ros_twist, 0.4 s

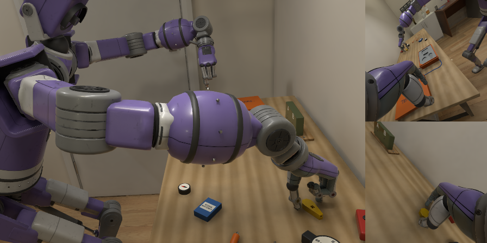R 616 -462 18, 0 0 -100, 99 11 0, 22, tips 15 22 124, 15 72 125, 6 44 74, -10 40 66. L 584 190 92, 0 0 -100, 15 99 0, 22, tips 16 -21 125, 15 -72 126, 7 -43 74, -10 -40 66. Base. Camera 307 -918 451, 14 90 -41, 97 -20 -11

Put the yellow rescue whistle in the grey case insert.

right_twist: {linear: {x: 0.001, y: -0.001, z: 0.000}, angular: {x: 0.00, y: 0.00, z: 0.00}}
right_gripper: {position: 0.015}
right_thumb: {thumb_x: 0.001, thumb_y: 0.014, thumb_z: -0.001}
right_index: {index_x: 0.000, index_y: -0.010, index_z: 0.000}
right_middle: {middle_x: 0.000, middle_y: 0.000, middle_z: 0.000}
right_ring: {ring_x: 0.000, ring_y: 0.000, ring_z: 0.000}
left_twist: {linear: {x: 0.000, y: 0.000, z: 0.000}, angular: {x: 0.00, y: 0.00, z: 0.00}}
left_gripper: {position: 0.022}
left_thumb: {thumb_x: 0.000, thumb_y: 0.000, thumb_z: 0.000}
left_index: {index_x: 0.000, index_y: 0.000, index_z: 0.000}
left_middle: {middle_x: 0.000, middle_y: 0.000, middle_z: 0.000}
left_ring: {ring_x: 0.000, ring_y: 0.000, ring_z: 0.000}
cmd_vel: {linear: {x: 0.000, y: 0.000}, angular: {z: 0.000}}
